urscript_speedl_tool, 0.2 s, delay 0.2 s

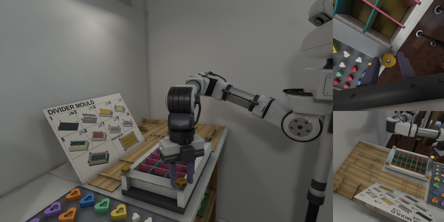R 34 305 440, 0 100 0, 94 0 33, 38. Base. Camera 397, -1 24 97, 100 3 0

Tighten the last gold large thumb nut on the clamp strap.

speedl(in_tool([0.001, 0.003, 0.000, 0.00, -0.01, -1.93]), a=5)
rq_move(166)
set_base([0.000, 0.000, 0.00])
